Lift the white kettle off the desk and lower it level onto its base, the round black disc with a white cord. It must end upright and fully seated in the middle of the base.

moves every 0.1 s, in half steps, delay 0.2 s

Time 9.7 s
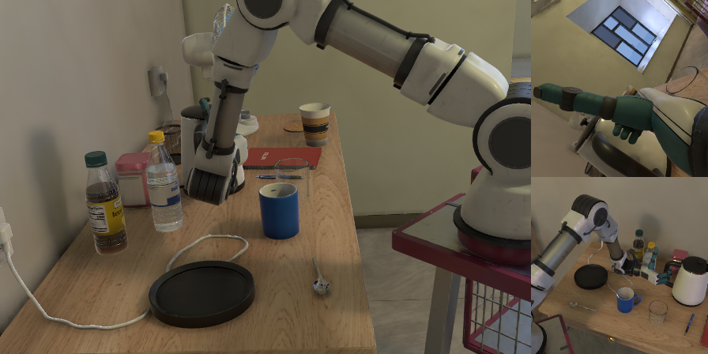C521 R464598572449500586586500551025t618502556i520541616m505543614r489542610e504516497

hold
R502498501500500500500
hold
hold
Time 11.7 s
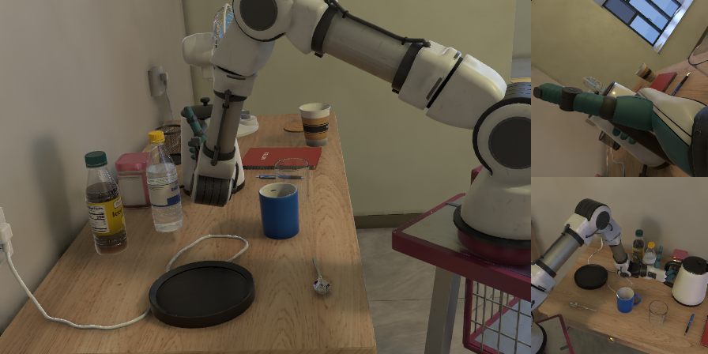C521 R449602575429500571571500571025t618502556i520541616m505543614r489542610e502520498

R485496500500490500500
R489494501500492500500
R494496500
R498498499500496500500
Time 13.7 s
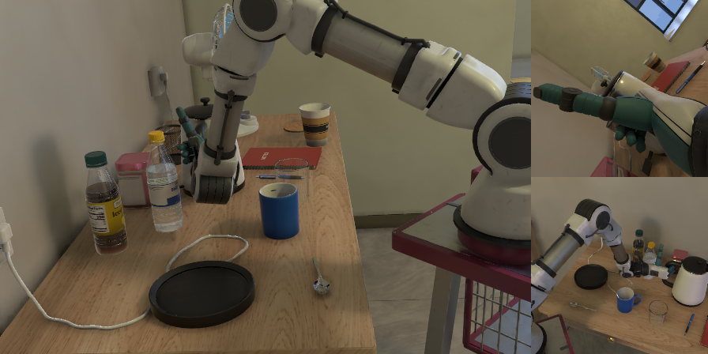C521 R444602575422500562562500578011t618502556i519530599m506527585r492523580e502520498

Ri500500496m500501496r500501496
Ri500500496m500502496r500502496
Ri500500496m500502496r500502496
Ri500500496m500502496r500502496
Ri500500496m500502496r500502496
Ri500500496m500502496r499502496
Ri500500496m500502496r499502496
Ri500500496m500502496r500502497
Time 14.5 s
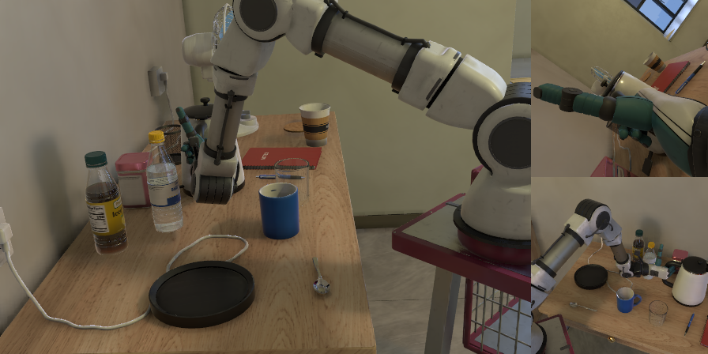C521 R444602575422500562562500578014t618502556i519530588m506532574r492528569e502520498

Ri500501496m500503496r500503497
Ri500501496m500503497r500503497
Ri500501496m500503497r499503497
Ri500501496m499503497r499503497
Ri500501496m499503497r500503497
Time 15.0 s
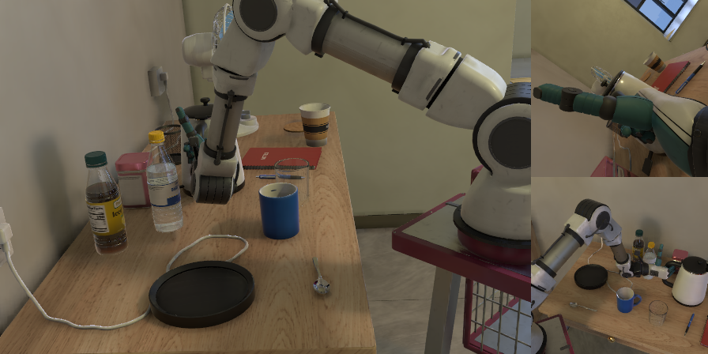C521 R443602575422500562562500578016t618502556i519531581m506535569r491532564e502520498

Ri501502496m499503497r500503497
R504496501i501502497m500503497r500503497
Ri501502497m501503497r500503497
Ri501502496m501503498r500503497
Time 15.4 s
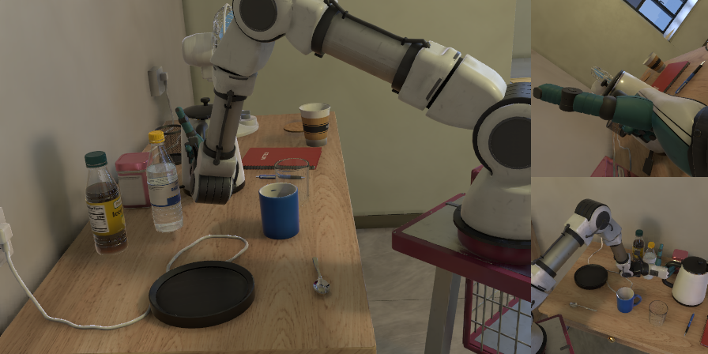C521 R443602575422500563563500578018t618502556i519533576m505538566r491535560e502520498

Ri500501496m501504498r499503498
Ri499501495m501504499r499503498
Ri499501495m500504499r499503498
Ri499502495m499504499r499503498
Ri500502496
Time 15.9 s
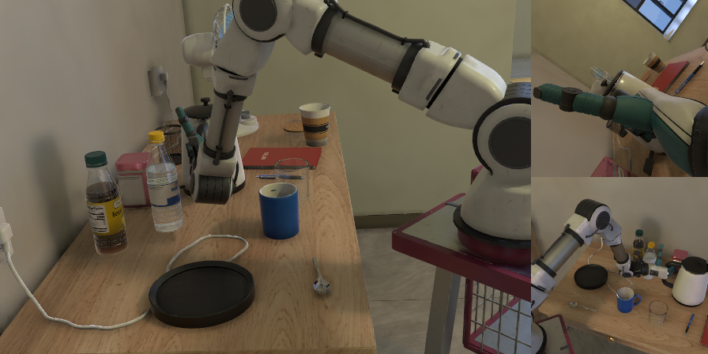C521 R443602575422500563563500578021t618502556i520536570m506539564r490537558e502520498

Ri500502497m499504499r500503499
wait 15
R504494501
R504492501
R504488501
R502486501504500499500
R502482501
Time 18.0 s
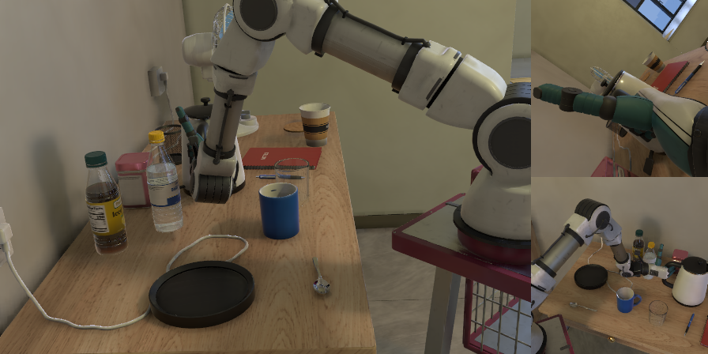C521 R444602575422500563563501578023t618502556i519539566m505540564r490538559e503520498

R501482498i501503497m501500499r500499500
R503480499503500499500i502502497m502500499e505492504
R503478499503500497500i502502497m502501499r500500501
R504478501504500495500i502502496m501503499r500502500
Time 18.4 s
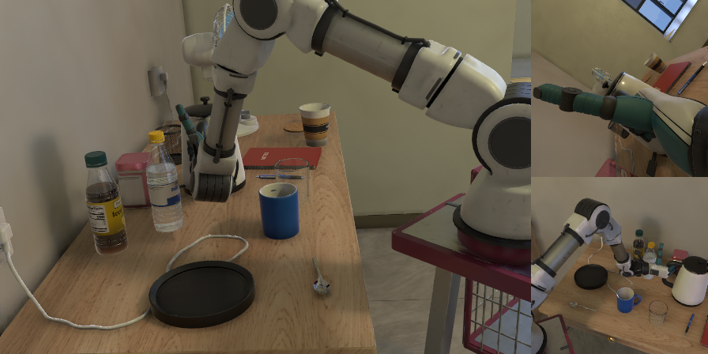C521 R444600575422499563563500578023t618502556i520540566m505540564r490537558e503519498

R503478499503500497500i501502496m500504499r500503500
R503482499503500497500i499502496m499504500r500504500
R503482499505500497500
R504482501
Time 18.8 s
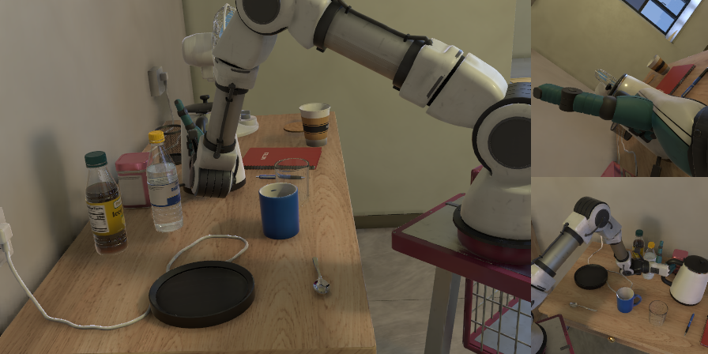C521 R443597575422498562563498578024t618502556i522541565m507539563r490536559e504517498

R504484501
R504484501i499501498m499500499r499502499
R502488501505500497500i499501496m498500498r498502498
R502490501i498502495m498501497r498503497
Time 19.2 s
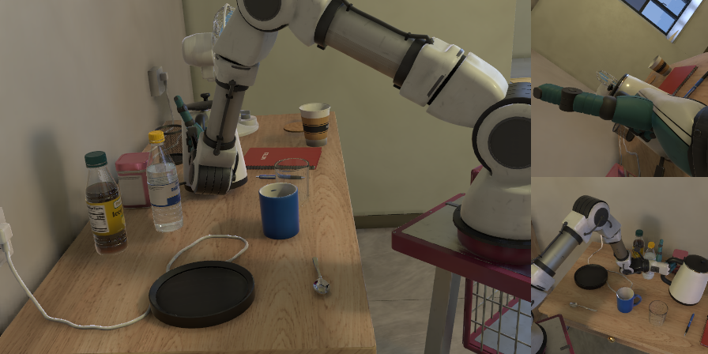C521 R443595575422498562563498578024t618502556i521542565m506540565r491537559e504516498

Ri498501494m499502497
Rm500503497r500504499
Ri500502495m501504499r500504500
hold
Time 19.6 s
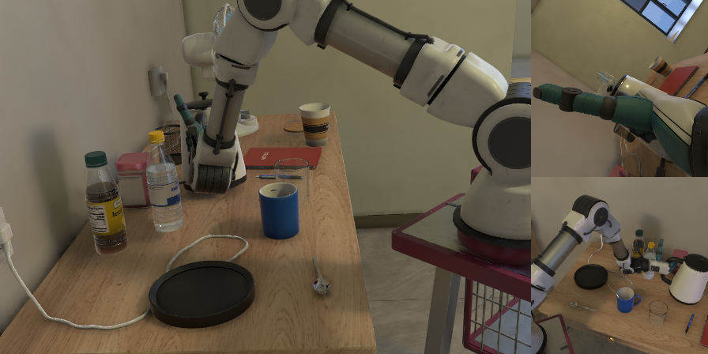C521 R443594575422497562563497578023t618502556i520541564m504539563r489536558e504516497

R503492499
R503490499
R504486499
R504480499505500497500
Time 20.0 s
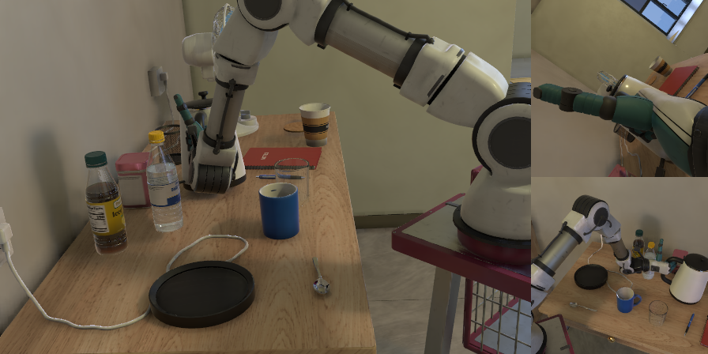C521 R443594575422497562563497578023t618502556i520540563m505540564r490536559e505515497

R505472497507500498500
R505466497507500498500
R507462498509500499500
R506458500511500499500
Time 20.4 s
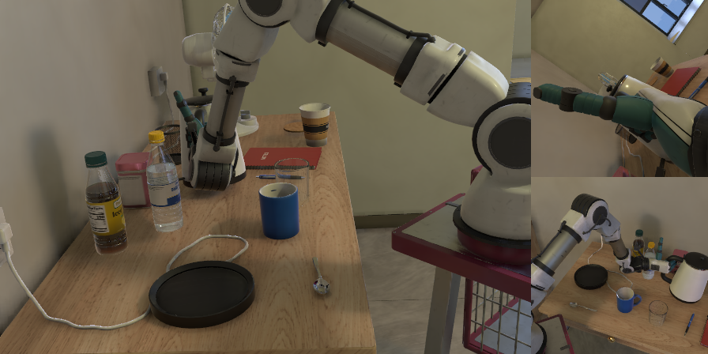C521 R444591574422496562563496578023t618502556i520540563m505540564r490536559e505514497

R506456500511500497500
R506454500509500499500
R506452500509500499500
R506450500509500499500
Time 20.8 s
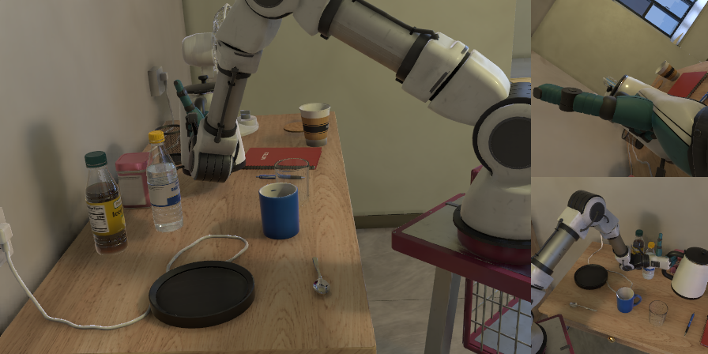C521 R444584574422493562563494578023t618502556i520540563m505540564r490536559e507510495

R506450502509500499500
R506448502509500499500
R506452502509500499500
R506456500
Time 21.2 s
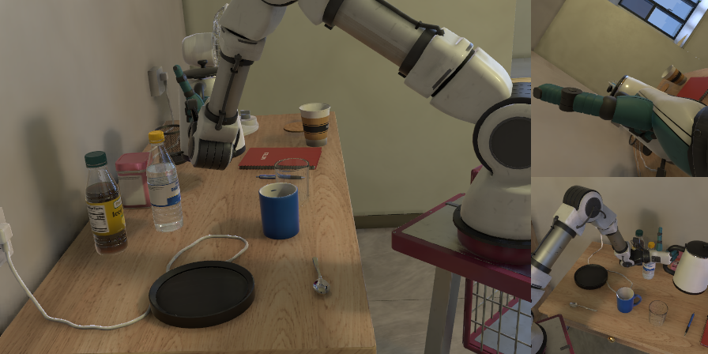C521 R445575574422490562563492577023t618502556i520540563m505540564r490536559e510505493

R506462500
R506466500505500497500
R504472499
R504478499e509492505
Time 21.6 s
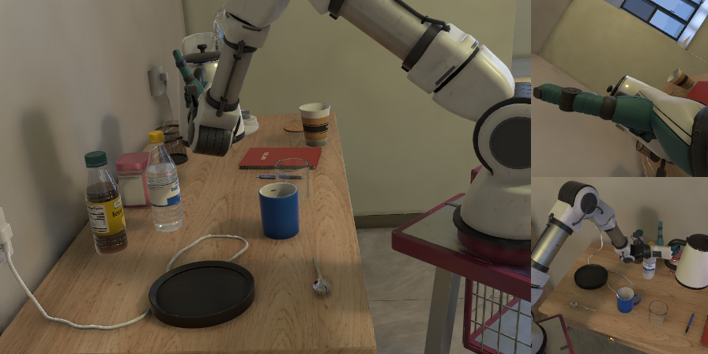C521 R446567574422488562563490577023t618502556i520540564m505540564r490537559e513501492

R504482499e506496506
Re501500503
hold
hold
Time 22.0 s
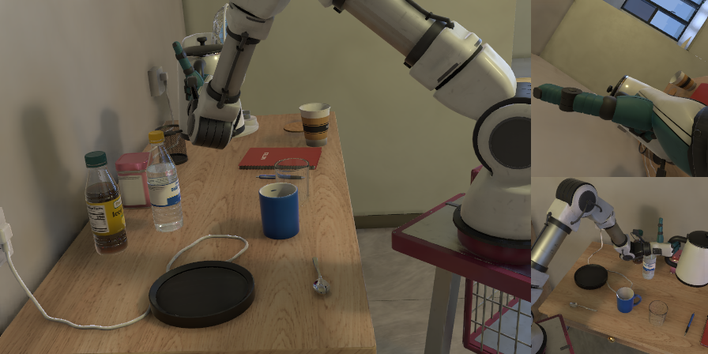C521 R446563574422487562563490577023t618502556i520540563m505540564r490537559e515498492

hold
R504492499
R507492498
R510490495
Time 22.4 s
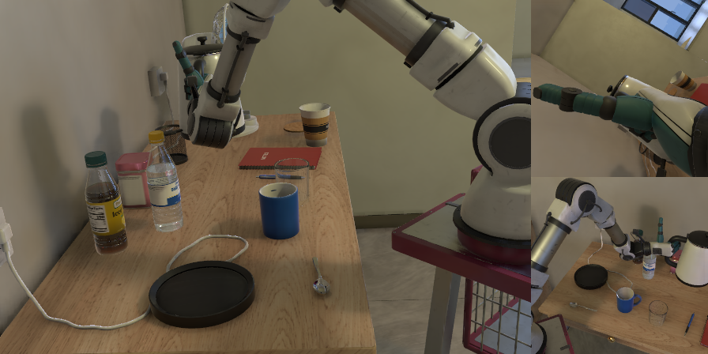C521 R446563574422487562563490577023t618502556i520540564m505540564r490537559e515498492

R513488492
R517484486
R522482484
R522482482
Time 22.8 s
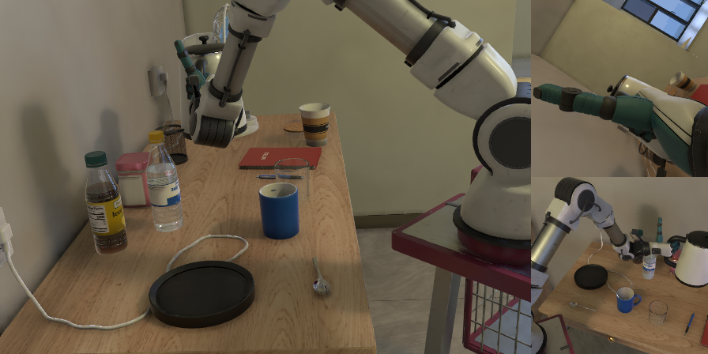C521 R448563573422487562563490577023t618502556i520540563m505540564r490537559e516497491

R525482481
R525480474
R528478471
R528478465505498497500
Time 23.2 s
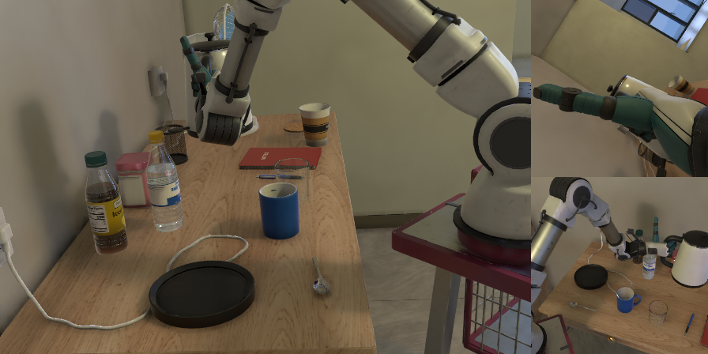C521 R452561569422487562563490577023t618502556i520540564m505540564r490537559e518494489

R529478461
R530478457
R529480455
R528480450503498497500
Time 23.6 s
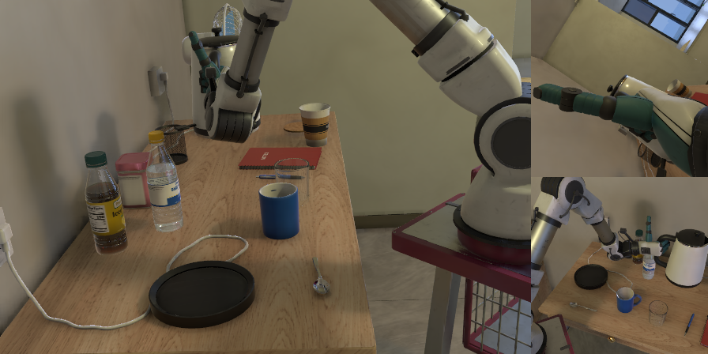C521 R457557562422487561562490578023t618502556i520540563m505540564r490537559e522489485

R528478446
R529478442504496499500
R526478437
R525480434505496497500
